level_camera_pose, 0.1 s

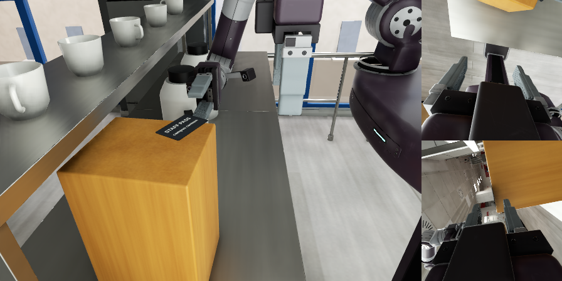R -35 237 525, -21 6 -98, 2 100 6, 46. L 99 153 386, 0 100 0, 12 0 99, 94. Camera 546, -2 52 86, 100 4 0
R491559381479506402502600506046 L525538346500600500512500599094

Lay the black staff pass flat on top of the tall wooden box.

R491551380479518404504598518046 L525538347500600500512500599094
